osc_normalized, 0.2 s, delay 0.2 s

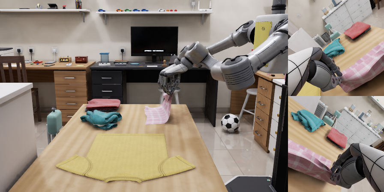R 599 -105 880, 4 0 -100, 100 -6 4, 0, tips 18 45 133, 24 60 135, 7 61 135, -11 55 131. L 590 124 914, 6 0 -100, -100 -1 -6, 0, tips 18 -45 133, 25 -58 135, 6 -58 134, -12 -54 131. Base. Camera 679 1485 1222, 3 -97 -24, -100 -3 0

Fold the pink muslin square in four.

[-0.085, 0.000, -0.081, 0.000, 0.000, 0.000, 1.00, 0.000, 0.000, 0.000, 0.000, 0.000, 0.000, 0.000, 0.000, 0.000, 0.000, 0.000, 0.000, -0.083, -0.002, -0.082, 0.001, 0.015, 0.002, 1.00, 0.000, 0.000, 0.000, 0.000, 0.000, 0.000, 0.000, 0.000, 0.000, 0.000, 0.000, 0.000, 0.000, 0.000, 0.000]
